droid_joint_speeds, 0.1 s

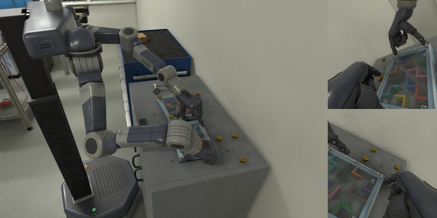R joints 95 48 -45 78 63 -86 -23, 368 -578 34, 4 24 -97, 97 -24 -2, 70, tips 15 -12 123, 15 103 124, 6 43 74, -10 40 66, -21 39 60. L joints -38 84 -107 35 99 -19 3, 437 -416 56, 9 -32 -94, -31 89 -33, 62, tips 16 5 124, 15 -100 125, 6 -44 74, -10 -41 66, -21 -39 60. Torso joints 600. Base. Camera 17 -979 643, 36 72 -60, 90 -44 0

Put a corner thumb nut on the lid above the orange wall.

[0.00, 0.00, 0.00, -0.01, 0.00, 0.00, -0.01, 0.26, 0.000, 0.000, 0.000, 0.000, 0.000, 0.000, 0.000, 0.000, 0.000, 0.000, 0.000, 0.000, 0.000, 0.000, 0.000, 0.02, 0.02, -0.05, 0.06, -0.05, 0.02, 0.09, 0.34, 0.000, 0.000, 0.000, 0.000, 0.000, 0.000, 0.000, 0.000, 0.000, 0.000, 0.000, 0.000, 0.000, 0.000, 0.000, 0.000, 0.000, 0.000, 0.00]
